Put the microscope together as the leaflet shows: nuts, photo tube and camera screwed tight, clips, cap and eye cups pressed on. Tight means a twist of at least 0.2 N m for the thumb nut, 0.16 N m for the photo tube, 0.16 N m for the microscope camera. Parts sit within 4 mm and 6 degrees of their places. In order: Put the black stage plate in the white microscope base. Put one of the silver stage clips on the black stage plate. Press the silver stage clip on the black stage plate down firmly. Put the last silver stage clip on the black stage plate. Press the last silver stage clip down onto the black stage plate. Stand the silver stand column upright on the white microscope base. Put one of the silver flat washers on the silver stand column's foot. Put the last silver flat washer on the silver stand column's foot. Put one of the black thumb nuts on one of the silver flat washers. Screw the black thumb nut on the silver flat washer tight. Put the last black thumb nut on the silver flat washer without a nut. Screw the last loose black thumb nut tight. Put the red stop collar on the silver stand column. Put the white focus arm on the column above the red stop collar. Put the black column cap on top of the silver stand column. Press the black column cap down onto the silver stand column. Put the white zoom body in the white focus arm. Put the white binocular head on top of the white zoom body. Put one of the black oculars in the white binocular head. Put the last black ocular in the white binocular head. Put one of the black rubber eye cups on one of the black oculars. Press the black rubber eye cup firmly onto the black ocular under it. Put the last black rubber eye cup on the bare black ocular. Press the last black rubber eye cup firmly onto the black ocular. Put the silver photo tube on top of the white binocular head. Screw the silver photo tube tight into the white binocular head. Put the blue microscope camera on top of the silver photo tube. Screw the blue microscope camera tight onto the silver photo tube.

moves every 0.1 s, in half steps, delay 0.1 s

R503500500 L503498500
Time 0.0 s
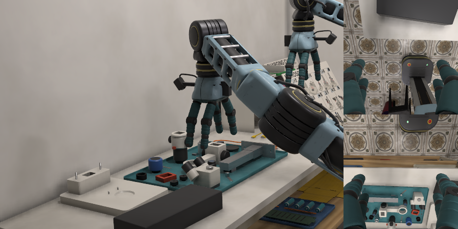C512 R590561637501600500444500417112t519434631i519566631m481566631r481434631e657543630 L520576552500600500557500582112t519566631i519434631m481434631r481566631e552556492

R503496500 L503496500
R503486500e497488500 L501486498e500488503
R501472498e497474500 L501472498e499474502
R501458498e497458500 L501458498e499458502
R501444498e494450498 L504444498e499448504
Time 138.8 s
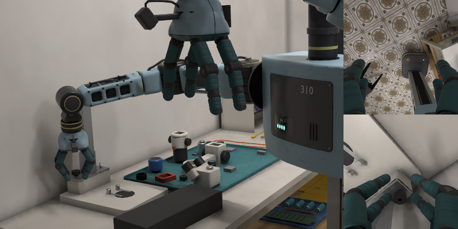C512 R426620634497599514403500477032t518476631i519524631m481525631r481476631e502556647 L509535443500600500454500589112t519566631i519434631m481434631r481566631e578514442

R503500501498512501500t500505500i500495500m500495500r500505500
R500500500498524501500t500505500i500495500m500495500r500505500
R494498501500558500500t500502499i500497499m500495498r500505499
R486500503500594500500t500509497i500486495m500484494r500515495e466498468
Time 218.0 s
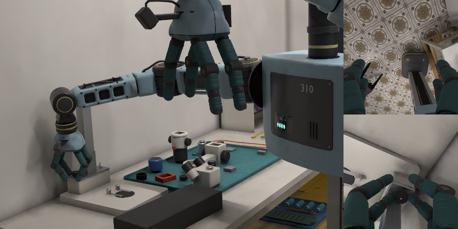C512 R425621635502599513402500518023t518481631i519520631m481519632r481481632e498557643 L509535443500600500454500589112t519566631i519434631m481434631r481566631e578514442

Rt501500500i500499500m500497499r500503499
Rt500504498i500491496m500487496r500513496
Rt500512495i500481491m500476491r500524491
Rt500519491i500472484m500468483r500532483
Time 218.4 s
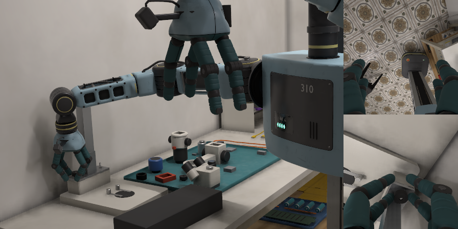C512 R425621635502599513402500518015t519484630i519515631m481519631r481482631e498557643 L509535443500600500454500589112t519566631i519434631m481434631r481566631e578514442

Rt500514493i500479488m500468483r500532483
R502498499500504500500t500508496i500488493m500471485r500529485
R499500498503514501500t500506497i500491495m500474487r500526487
R496502500503532501500t500505498i500492496m500475488r500525488
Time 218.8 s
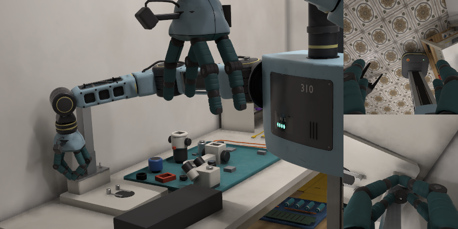C512 R425621635503599513402500519000t519493627i519503625m481517631r481483631e498557643 L509535443500600500454500589112t519566631i519434631m481434631r481566631e578514442

R490502503501566502500t500504498i500493497m500476489r500524489e472500471
R485500505500598500500m500477490e468498458
R485500510500620500500t500504498i500493497r500523490
R486500512500616500500t500504498i500494497m500478490
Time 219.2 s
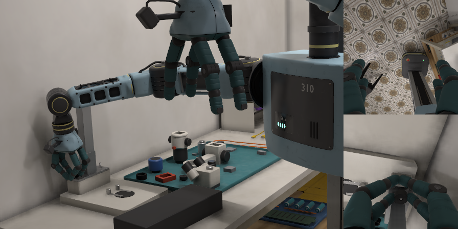C512 R423621636507599512412500548000t519492627i519504626m481517631r481483631e495557640 L510535443500600500454500589112t519566631i519434631m481434631r481566631e578514442

R493498508501580502500r500522490
R497498504t500504498
hold
hold
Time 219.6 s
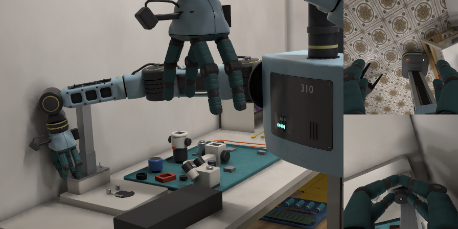C512 R422621637512599507447500585000t519492627i519504626m481517631r481483631e491557634 L509535443500600500454500589112t519566631i519434631m481434631r481566631e578514442

hold
hold
R503500496498498501500t500501500i500498499m500482493r500518493
R503500496498490501500t500493502i500508503m500493497r500507497
R504500494500476500500t500486503i500518505m500504500r500496500
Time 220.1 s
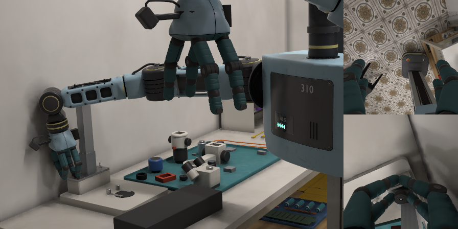C512 R421621637512599507447500585000t519491628i519504626m481518631r481483631e491557634 L509535443500600500454500589112t519566631i519434631m481434631r481566631e578514442

R509500491501442502500t500486503i500519505m500506500r500493500
R514500488500408500500m500506500r500492500
R521498489500384500500m500505500r500495500
R522496491500382500500m500502500r500498500
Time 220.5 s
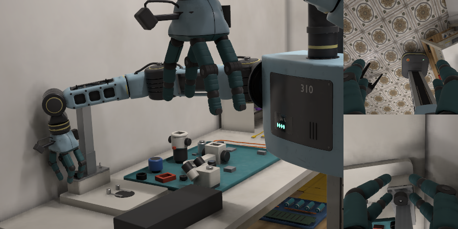C512 R422622636508599511421500561029t519477631i519522631m481523631r481476631e493557637 L509535443500600500454500589112t519566631i519434631m481434631r481566631e578514442

R517496494500414500500
R512498496m500499500
R505498497499484498500
hold
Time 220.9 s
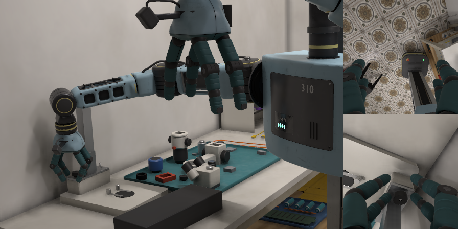C512 R424621635502599514402499519031t519476631i519523631m481524631r481475631e498557643 L510535443500600500454500589112t519566631i519434631m481434631r481566631e578514442

R502498499
R502498499500500500500
hold
Rt500505500i500495500m500490500r500511500
R504496498500498500500
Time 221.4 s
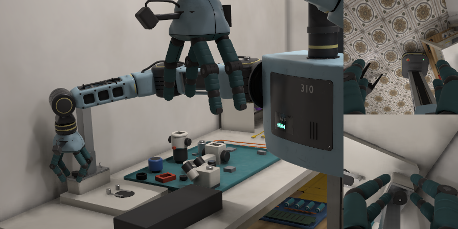C512 R424621635503599513402500518031t519476631i519523631m481524631r481476631e498557643 L509535443500600500454500589112t519566631i519434631m481434631r481566631e578514442

R504494498t500505500i500495500m500495500r500505500
Rt500505500i500495500m500501500r500499500
Rt500505500i500495500m500500499
Rt500505498i500491497m500489496r500512496
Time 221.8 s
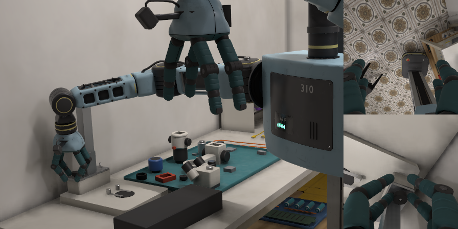C512 R424621635503599513402500518018t519483631i519517631m481519631r481480632e498557643 L509535443500600500454500589112t519566631i519434631m481434631r481566631e578514442

Rt500511495i500481491m500477491r500525490
Rt500516491i500474485m500469484r500533483
Rt500511494i500482490m500472486r500530485
Rt500506497i500490495m500474488r500528487
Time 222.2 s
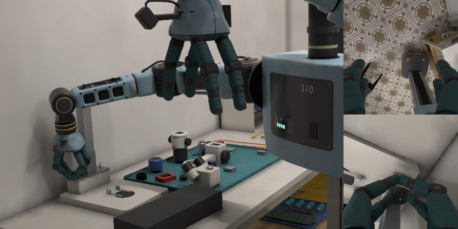C512 R424621635503599513402500518000t519492627i519503625m481516631r481482631e498557643 L509535443500600500454500589112t519566631i519434631m481434631r481566631e578514442

Rt500505498i500492496m500475489r500526488
R502496499501510502500m500476489
R498496501501528502500t500505498i500492496
R493496504501562502500t500504498i500493496r500525488
R488496508500594500500i500493497m500477490r500524489e468498462
R486496512500616500500i500494497
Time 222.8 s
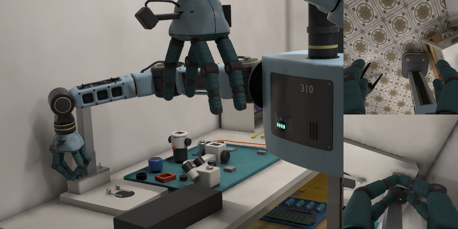C512 R424621635504599513405500531000t519492627i519503626m481516631r481482631e497557642 L509535443500600500454500589112t519566631i519434631m481434631r481566631e578514442

R487496513500620500500
R492496511501588502500
R498496505503548501500
R503496501503518501500
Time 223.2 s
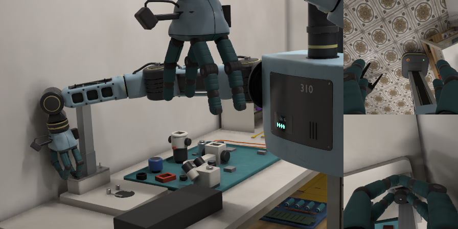C512 R421621637511599508442500581000t519492627i519503626m481517631r481482631e492557635 L509535443500600500454500589112t519566631i519434631m481434631r481566631e578514442

hold
hold
Rm500477490
Rt500502499i500496498m500479491r500520491
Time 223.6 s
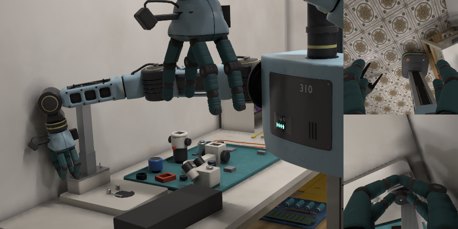C512 R421621637512599508448500586000t519492627i519503626m481517631r481483631e491557634 L509535443500600500454500589112t519566631i519434631m481434631r481566631e578514442

R511498504498498501500t500495502i500506502m500490496r500510496
R513498503498492501500t500487503i500517504m500502499r500497499
R513498503498482501500t500486503i500520505m500507500r500493500
R514498497500458500500r500493500
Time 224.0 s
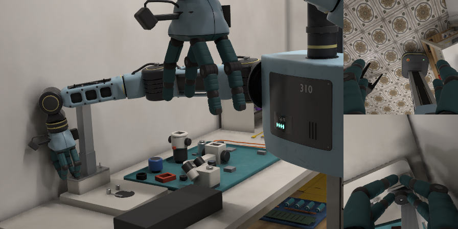C512 R421621637511599507448500585006t519486629i519509627m481519631r481482631e492557635 L509535443500600500454500589112t519566631i519434631m481434631r481566631e578514442

R516496492500422500500t500495501m500505500r500494500
R519498488500394500500m500502500r500498500
R522498487500378500500
R520498490500394500500
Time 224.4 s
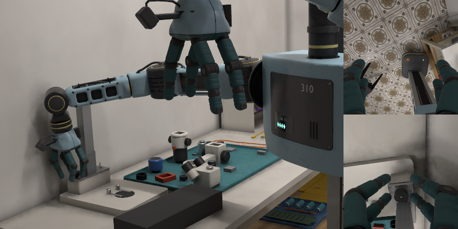C512 R423621637508599511421500561031t519476631i519523631m481525631r481475631e495557640 L509535443500600500454500589112t519566631i519434631m481434631r481566631e578514442

R515496495500432500500
hold
R504498498
hold
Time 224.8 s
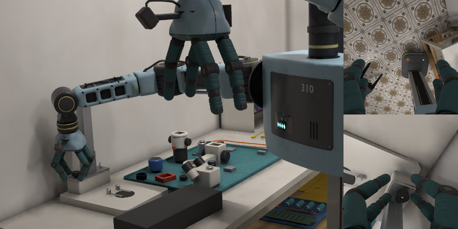C512 R425621635502599513402499518032t519476631i519524631m481525631r481476631e499556644 L510535443500600500454500589112t519566631i519434631m481434631r481566631e578514442

hold
R501498497502502499500t500505500i500494500m500494500r500505500
R499496498t500503499i500496499m500496499r500503499
Rt500511497i500483495m500483495r500517495
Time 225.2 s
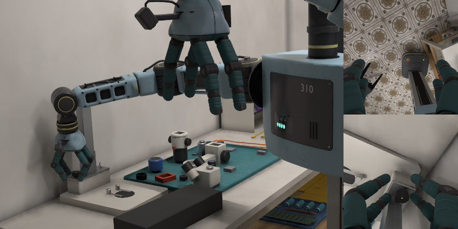C512 R425621635502599513402500517030t519477631i519523631m481524631r481476631e499557644 L509535443500600500454500589112t519566631i519434631m481434631r481566631e578514442

R499496498t500504500i500496500m500495500r500504500
Ri500498501m500502500r500497501
R502498499500500500500t500501502i500501502m500503501
Rt500503499i500495498m500492497r500507498
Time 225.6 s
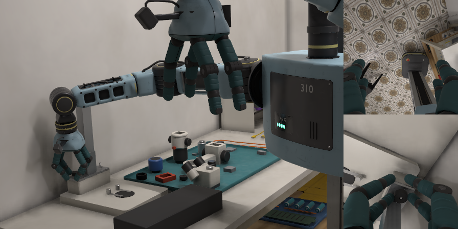C512 R425621635503599514402500518015t519484630i519515630m481520631r481480631e498557643 L509535443500600500454500589112t519566631i519434631m481434631r481566631e578514442

Rt500514494i500479490m500475490r500524491
Rt500522488i500467479m500462479r500537480
Rt500520489i500471481m500463478r500537478
Rt500512494i500481489m500467482r500533482
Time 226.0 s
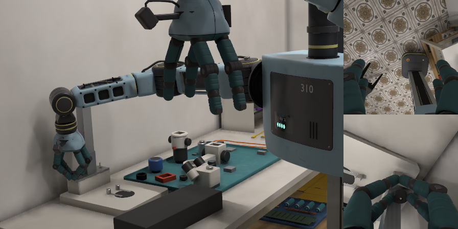C512 R425621635503599514402500518000t519492627i519503625m481517630r481482630e498557643 L509535443500600500454500589112t519566631i519434631m481434631r481566631e578514442

Rt500511494i500484490m500469483r500531483
R504496498500502500500t500510495i500485491m500470485r500530485
R502498499500512500500t500509496i500486492m500471486r500529486
R500498500500528500500m500472486r500528487
R493500504501562502500t500509496i500487493m500473487r500527487
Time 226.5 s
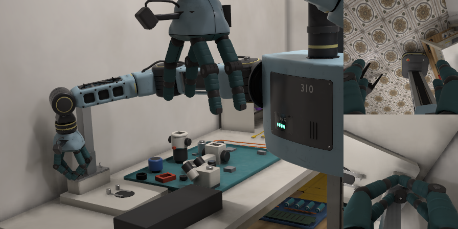C512 R425621635503599513402500519000t519492627i519503626m481517630r481482630e498557643 L509535443500600500454500589112t519566631i519434631m481434631r481566631e578514442

R488500508501594502500t500508496i500488493r500526488e469502464
R487500513500618500500i500489494m500474488e463502454
R489500519500622500500t500507497m500475489r500524489e466502454
R494498514501590502500i500490495m500476489r500523490
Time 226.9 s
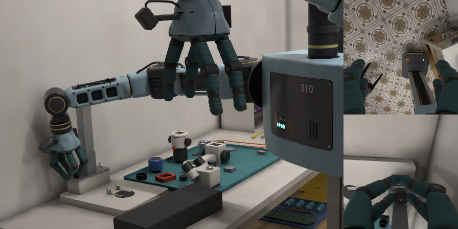C512 R422621635508599511419500559000t519492627i519503626m481517630r481483630e494557638 L509535442500600500454500589112t519566631i519434631m481434631r481566631e578514442

R497498508501550502500t500506497r500522490
Ri500491495m500477490
Rr500522490
Rt500506498i500492496
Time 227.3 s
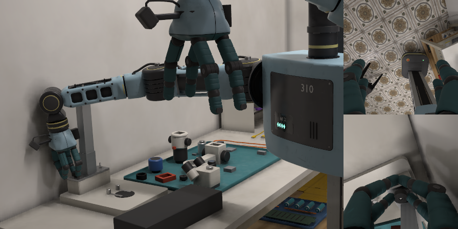C512 R422621638512599507448500586000t519492628i519503626m481517630r481482631e491557635 L509535443500600500454500589112t519566631i519434631m481434631r481566631e578514442

hold
Rt500504498i500494497m500480492r500519492
Rt500496500i500505501m500491496r500509496
Rt500487503i500517504m500503500r500497500
Rt500484504i500521505m500508501r500493501
Rt500488503m500508501r500493501
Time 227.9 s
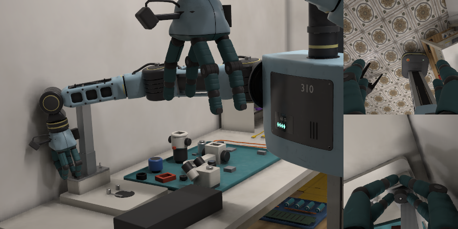C512 R422621638512599507448500586005t519487629i519508627m481518630r481481631e491557635 L509535443500600500454500589112t519566631i519434631m481434631r481566631e578514442

hold
Rm500503500r500498500
Ri500503500m500501500
Ri500503500
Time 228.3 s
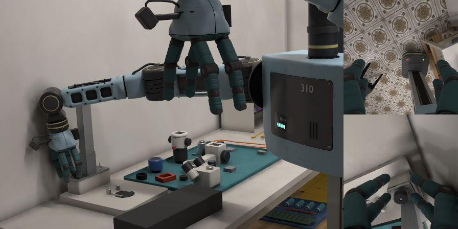C512 R421621638512599507449500586032t519475632i519524631m481526631r481475631e491557635 L509535443500600500454500589112t519566631i519434631m481434631r481566631e578514442

hold
Ri500503500
R502496499
R500482496
R495458489i500503500
R493450486
R496462488
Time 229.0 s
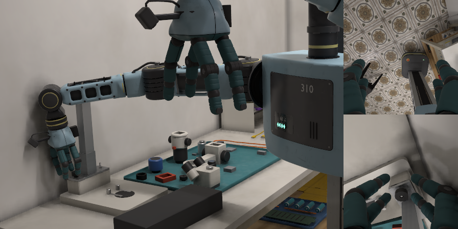C512 R421618637511599507449500586033t519475632i519524631m481526631r481475631e491557634 L509535443500600500454500589112t519566631i519434631m481434631r481566631e578514442

R499480494
Ri500503500
hold
hold
R504474489t500501500i500501500m500498500r500501500
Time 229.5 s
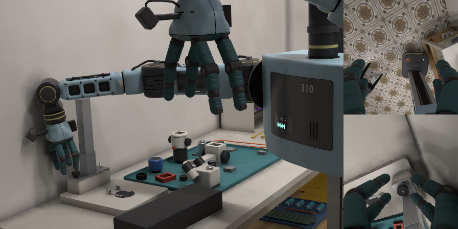C512 R420614636511599507449500586034t519475632i519525631m481526631r481475631e491555634 L509535443500600500454500589112t519566631i519434631m481434631r481566631e578514442

R510454479
R527444469m500499500
R548450462i500499500
R566466462i500498500
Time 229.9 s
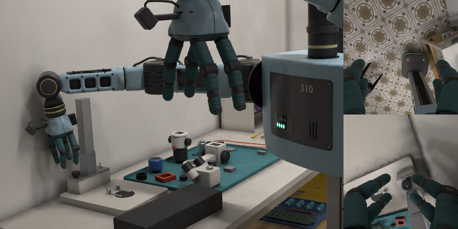C512 R422608632511599507449500586034t519476631i519526631m481524631r481476631e492554635 L509535443500600500454500589112t519566631i519434631m481434631r481566631e578514442

R579480465
R590494470
R599504479
R612512500499504498500
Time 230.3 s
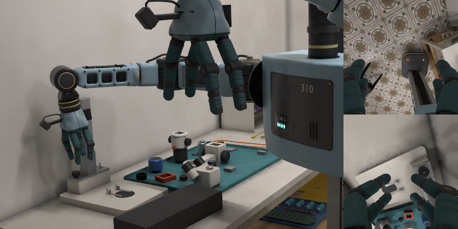C512 R434605627510599508449499586032t519476631i519524631m481524631r481476631e500553645 L509535443500600500454500589112t519566631i519434631m481434631r481566631e578514442

R623520521499512498500
R632528548497536499500
R636534570496562502500e637504568 Le498500501
R633536586494586505500e651506556
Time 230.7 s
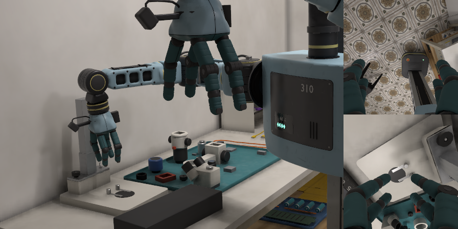C512 R454609631510599506459498591032t519476631i519524631m481524631r481476631e516553657 L509535443500600500454500589112t519566631i519434631m481434631r481566631e578514442

R625538594496600509500e657508542
R618538597497608508500e654502526
R613536600500612509500e649502508
R610538604502610508500e643502495
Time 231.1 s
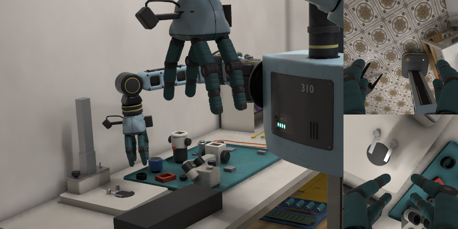C512 R474615646506600500514500599032t519476631i519524631m481524631r481476631e542554665 L510535443500600500454500589112t519566631i519434631m481434631r481566631e578514442

R608540607504606507500e631502485
R606542604504590507500e616504477
R598540592504570504500
R578536571504542503500
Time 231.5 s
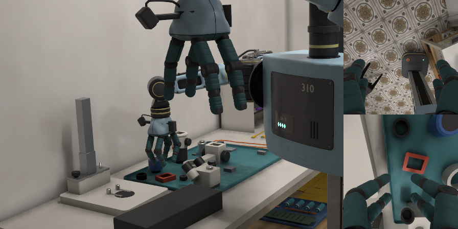C512 R492622664500600499566501575032t519476631i519524631m481524631r481476631e565554663 L510535443500600500454500589112t519566631i519434631m481434631r481566631e578514442

R556532550503520501500
R532522529
hold
hold
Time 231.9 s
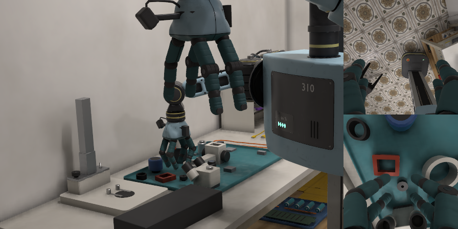C512 R501627672500600500576500565032t519476631i519524631m481524631r481476631e574555660 L510535443500600500454500589112t519566631i519434631m481434631r481566631e578514442

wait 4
R502500499
hold
hold
hold
Rt500491500i500493500
Rt500475500i500493501
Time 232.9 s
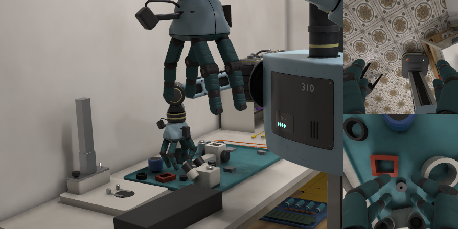C512 R501628672500600500576500565032t519476631i519524631m481524631r481476631e574555660 L509535443500600500454500589112t519566631i519434631m481434631r481566631e578514442

Rt500474501i500493501
Rt500474498i500492500
Rt500473494i500490499
Rt500473491
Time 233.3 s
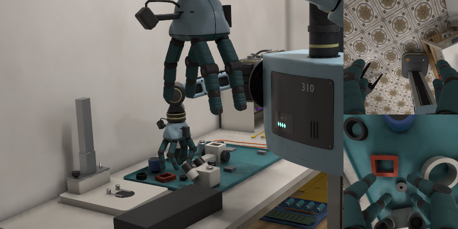C512 R501628672500600500576500565051t519449632i519516632m481524631r481476631e574555660 L509535443500600500454500589112t519566631i519434631m481434631r481566631e578514442

Rt500479492
Rt499485493
Rt499488494
Rt500490494
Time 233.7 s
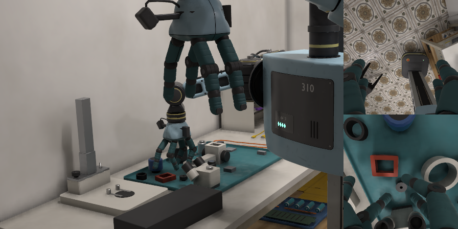C512 R501628672500600500576500565072t519420623i519509631m481524631r481476631e574555660 L509535443500600500454500589112t519566631i519434631m481434631r481566631e578514442

Rt500491494
Rt500495496
hold
hold
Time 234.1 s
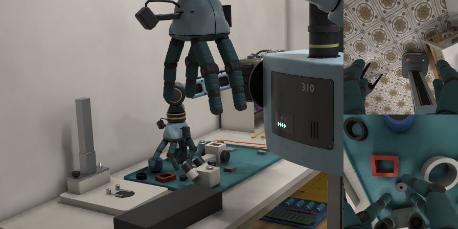C512 R501628672500600500576500565084t518408615i519508631m481524631r481476631e574555660 L509535443500600500454500589112t519566631i519434631m481434631r481566631e578514442

R503522501e495494503
R505544502500498500500e485488505
R505554502e481480507
R504546503e475472508
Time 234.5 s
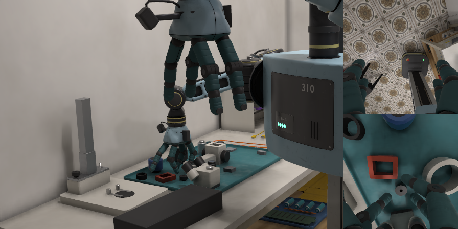C512 R501632672500600500575500566084t518408615i519508631m481524631r481476631e573554661 L510535443500600500454500589112t519566631i519434631m481434631r481566631e578514442

R504528503501500502500
hold
hold
hold
